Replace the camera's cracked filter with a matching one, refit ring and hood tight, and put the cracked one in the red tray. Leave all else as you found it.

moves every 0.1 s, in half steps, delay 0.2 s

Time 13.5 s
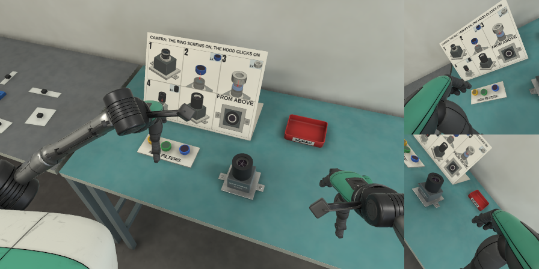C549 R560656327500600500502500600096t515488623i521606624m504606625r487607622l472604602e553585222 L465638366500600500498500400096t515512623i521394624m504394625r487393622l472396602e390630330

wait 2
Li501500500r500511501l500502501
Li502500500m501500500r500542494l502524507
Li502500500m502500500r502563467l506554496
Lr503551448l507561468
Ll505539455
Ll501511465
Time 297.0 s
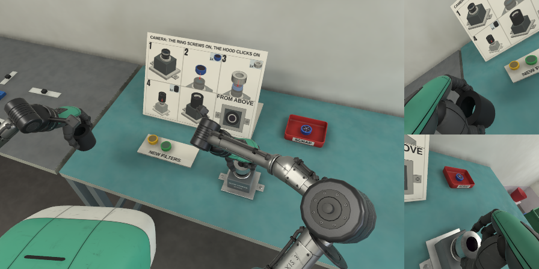C549 R517683375500600501597500524027t512518624i516574625m507545563r490542556l478542551e545615304 L401665394500600500481500402049t515487624i524422625m506424625r490457556l478458551e334649320

hold
Rt507516497
hold
hold
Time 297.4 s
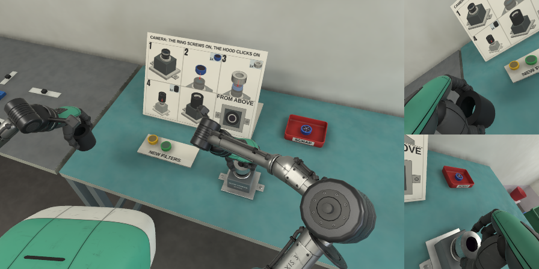C549 R517683375500600501597500526027t513517624i516574625m507545563r490543556l478542551e545615304 L401665393500600500481500402049t515487624i524422625m506424625r490457556l478458551e334649320

R500498498500504500500
R500498498500508500500t506524495i502476494
R500498500500510500500t506526494i502474493
R500498500500510500500t507527494
R500498498500510500500i503474493
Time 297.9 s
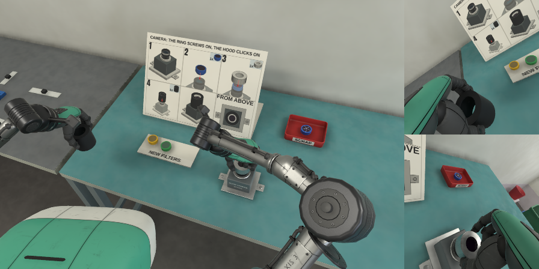C549 R517683375500600501597500522027t513518624i515574625m507545563r490543556l478542551e544615305 L401665393500600500481500402049t515487624i524422625m506424625r490457556l478458551e334649320

R500498498500510500500t508527493
R500498498500510500500
R498498498500510500500
R500498498500508500500
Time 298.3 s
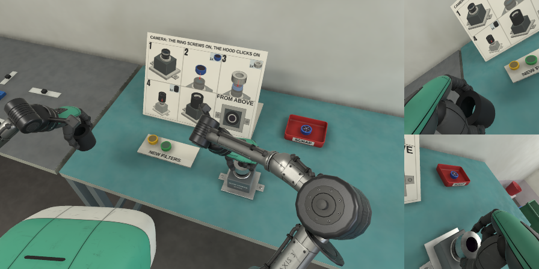C549 R517683375500600501599500517026t513518624i515574625m507545563r490543556l478542551e543614305 L401665393500600500481500402049t515487624i524422625m506424625r490457556l478458551e334649320

R500498498500508500500
R500498498500508500500
Lt504458487
R500498498500506500500e502506504
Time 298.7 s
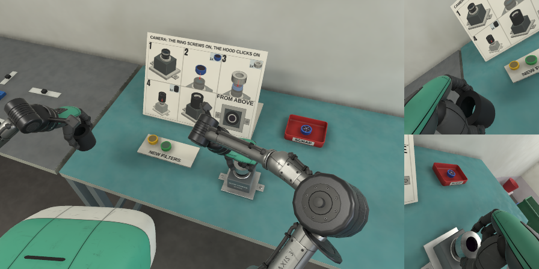C549 R517683375500600501599500513026t513518624i516574625m507545563r490543556l478542551e543614306 L401665393500600500481500402049t515487624i524422625m506424625r490457556l478458551e334649320

hold
Rt509526494
R500498498500504502500
R500498498500506502500e503506506
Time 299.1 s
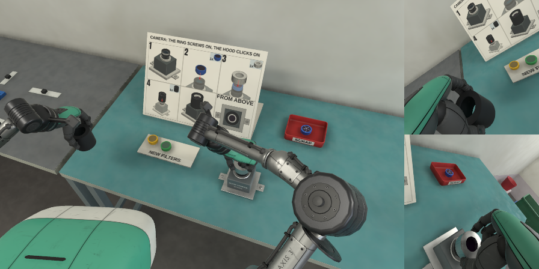C549 R517683375500600501599499511026t513518624i516574625m507545563r490543556l478542551e543615307 L401665394500600500481500402049t515487624i524422625m506424625r490457556l478458551e334649320

hold
R500498500500504500500
R500498500500504500500t509527493
R500498498500506500500e501508506
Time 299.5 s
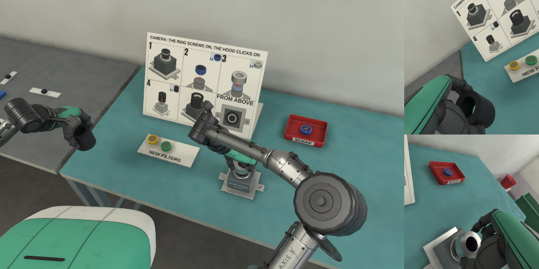C549 R517683375500600501600500509026t513518624i516574625m507545563r490543556l478542551e543616307 L401665393500600500481500402049t515487624i524422625m506424625r490457556l478458551e334648320

hold
R500500498500504500500
R500498498500504500500t510527493
R500498498500506500500
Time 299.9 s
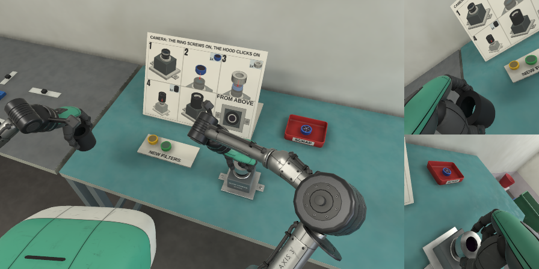C549 R517683375500600501600500507026t513518624i516574625m507545563r490543556l478542551e543617308 L401665394500600500481500402049t515487624i524422625m506424625r490457556l478458551e334649320

hold
R500500500500506500500
hold
hold
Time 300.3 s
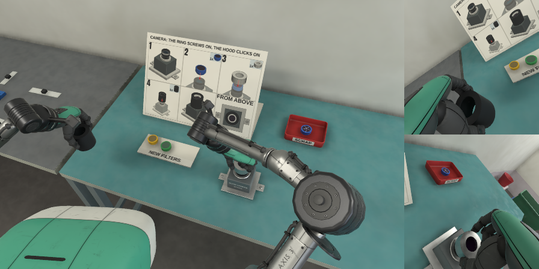C549 R517683375500600501600500505026t514518624i516574625m507545563r490543556l478542551e543617308 L401665393500600500481500402049t515487624i524422625m506424625r490457556l478458551e334649320

hold
hold
hold
Rt511527493i502475493
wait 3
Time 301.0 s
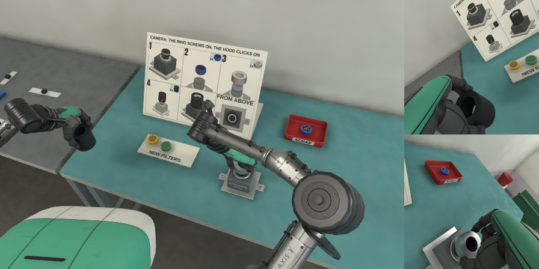C549 R517683375500600501600500504026t514518624i515574625m507545563r490543556l478542551e543617308 L401665393500600500481500402049t515487624i524422625m506424625r490457556l478458551e334649320

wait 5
R498498500500506500500
R498498500500508500500
R498498500500510500500
R498498500500510500500
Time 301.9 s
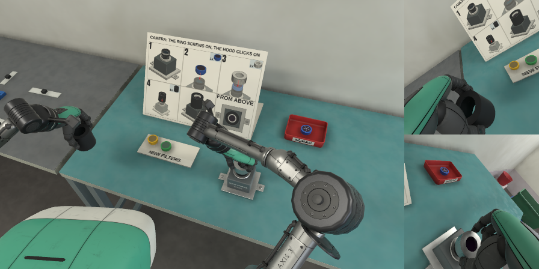C549 R517683375500600501600500502026t514518624i515574625m507545563r490543556l478542551e542616309 L401665393500600500481500402049t515487624i524422625m506424625r490457556l478458551e334649320

R500498500500510500500
R500498500500508500500
hold
hold
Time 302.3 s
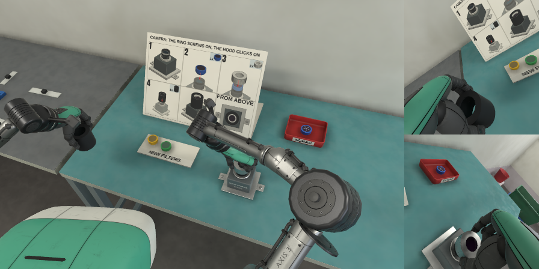C549 R517683375500600500600500498026t514518624i515574625m507545563r490543556l478542551e542616309 L401665393500600500481500402049t515487624i524422625m506424625r490457556l478458551e334649320

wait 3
Rt506514498i500487498
Rt500499500i500499500
Ri500501500
Rt500499500i500501500
Rt500499500i500501500
R500500498500502500500t500498500i500502500
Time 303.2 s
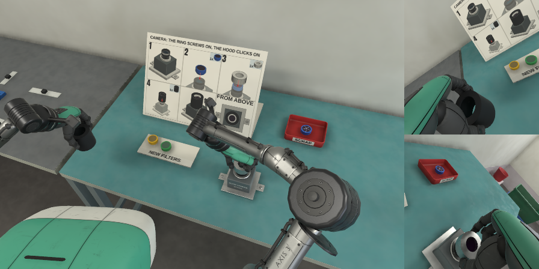C549 R517683375500600501600500497030t514516624i515576626m507545563r490543556l478542551e541616310 L401665393500600500481500402049t515487624i524422625m506424625r490457556l478458551e334649320

Rt501492500i500508500m500499504r500500503l500498503
Rt501488500i500514500m500500506r500499504
Rt501487500i500515500m500500506r500497505l501498506
Ri500509500m500500506r500498505l500500504
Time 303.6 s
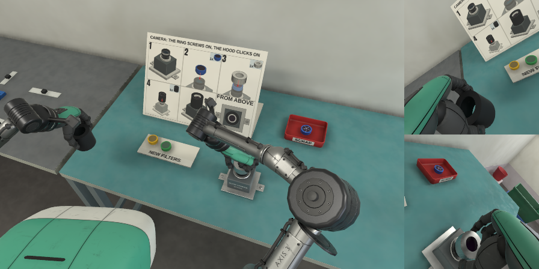C549 R517683375500600501600500496040t514509624i515584626m507544567r490542558l478540553e541616310 L401665393500600500481500402049t515487624i524422625m506424625r490457556l478458551e334649320

Rm500499505r499500504l500500502
Rr500501503l500500502
R500494500r500500502
R498484500m500500501r500500502
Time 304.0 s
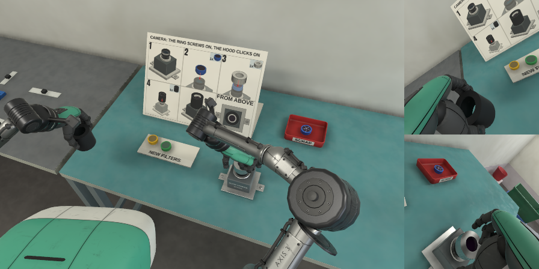C549 R517683375500600501600500496053t515500624i515593626m507543573r490541564l478540557e541616310 L401665393500600500481500402049t515487624i524422625m506424625r490457556l478458551e334649320

R498468500l501500501
R500454500500498500500r500499501
R504446498500490500500l500500501
R510442495500478500500l500499501
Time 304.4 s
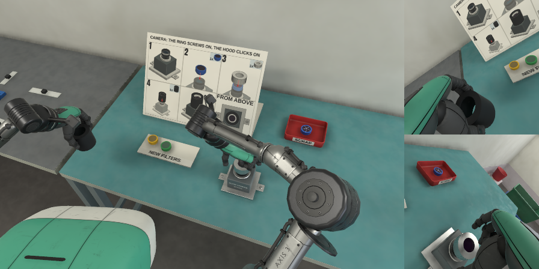C549 R517678375500600501600500496053t515500624i515593626m507543574r490541566l479540559e541615309 L401665393500600500481500402049t515487624i524422625m506424625r490457556l478458551e334649320

R523448492500468500500
R541456486500464500500
R552472481500464500500
R558486478500464500500e565540443
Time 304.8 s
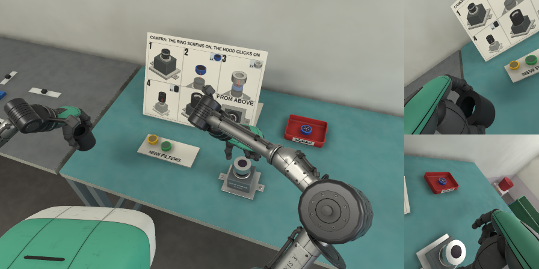C549 R521668374500600501599500515053t515500624i515593626m507543574r490540566l479539560e546614301 L401665393500600500481500402049t515487624i524422625m506424625r490457556l478458551e334649320

R560498478500464500500
R562502478500464500500
R562500478500464500500
R564500475500464500500
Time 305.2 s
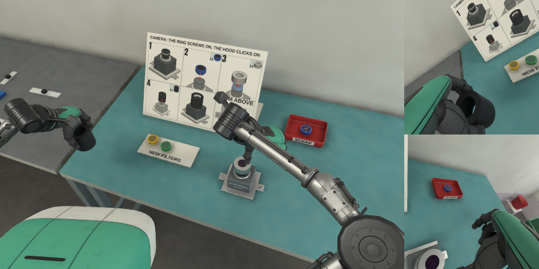C549 R533666369500600501592500540053t515500624i515593626m507543574r490540566l479539560e559623289 L401665393500600500481500402049t515487624i524422625m506424625r490457556l478458551e334649320

R563500471500464498500
R563502471500464498500
R562502474498464498500
R562502478498464500500
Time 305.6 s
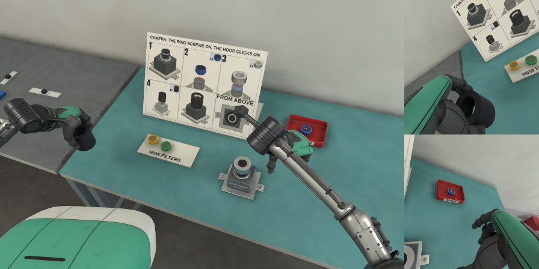C549 R546666364500600501579500562053t515500624i515593626m507543574r490540566l479539560e569641277 L401665393500600500481500402049t515487624i524422625m506424625r490457556l478458551e334649320

R562502480500462500500
R562502482500462500500
R560500482500464498500
R558498482500464498500
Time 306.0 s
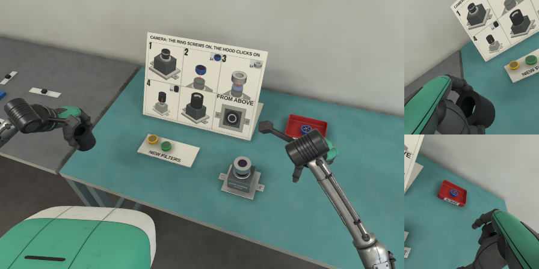C549 R558667360499600500560500580053t515500624i515593626m507543574r490540566l479539560e572664273 L401665393500600500481500402049t515487624i524422625m506424625r490457556l478458551e334649320

R556500480500466498500e493550489
R554502478500468498500
R546502481498472498500
R535502486500478500500
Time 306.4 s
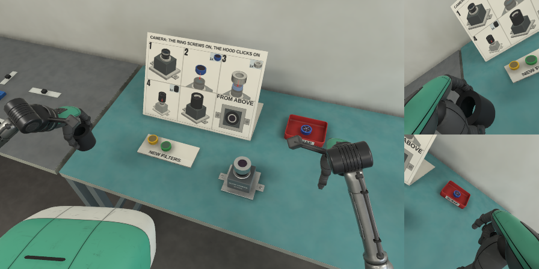C549 R570667356500600500540500592053t515500624i515593626m507543574r490540566l479539560e570675271 L401665393500600500481500402049t515487624i524422625m506424625r490457556l478458551e334649320

R523500492500488500500
hold
hold
hold
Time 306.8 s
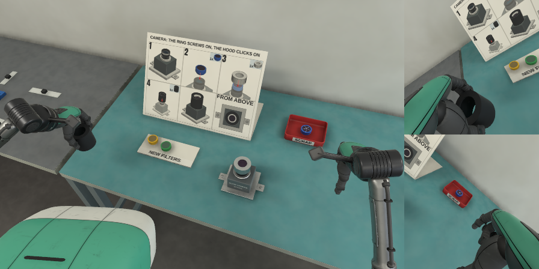C549 R575667354499600500530500595053t515500624i515593626m507543574r490540566l479539560e570678271 L401665393500600500481500402049t515487624i524422625m506424625r490457556l478458551e334649320

hold
R500500500500498500500 L514498497500502500500
L530498495500506500500
R500500500500500500500 L548496493500510500500
L562498494500512500500
